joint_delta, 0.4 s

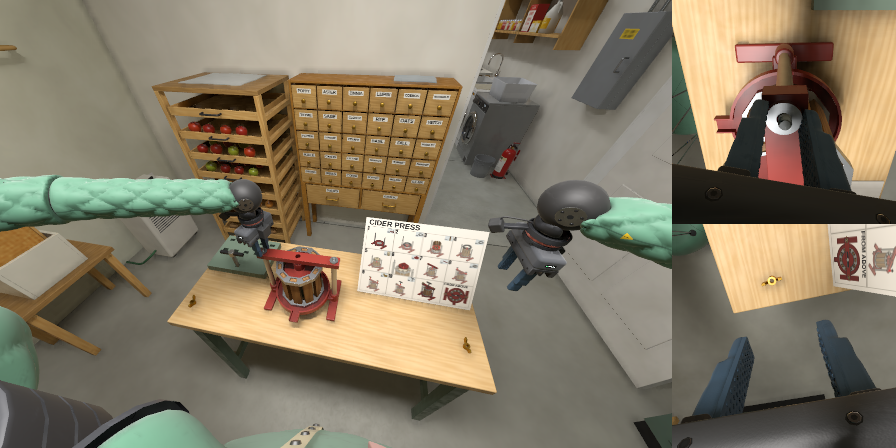R joints 79 75 -81 137 -93 91 -29, 523 -338 352, 0 0 -100, 100 0 0, 50. L joints 91 69 -106 128 80 -78 -44, 581 334 252, 0 0 -100, 97 -25 0, 25. Torso joints 834. Camera 143 14 800, 73 13 -67, 17 -99 0

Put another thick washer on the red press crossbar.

L499500500500500500500514
